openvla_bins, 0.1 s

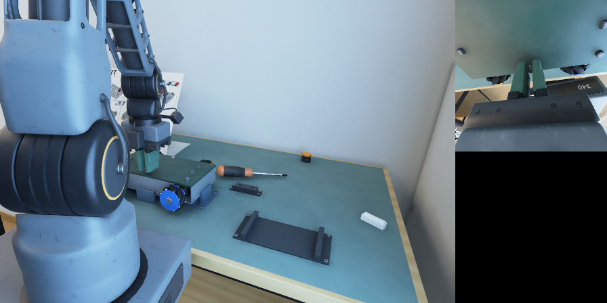R -185 30 666, -4 93 36, 92 17 -34, 9. Base. Camera 362, 3 -93 -35

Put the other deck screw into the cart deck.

128 129 128 128 128 128 0 128 128 128
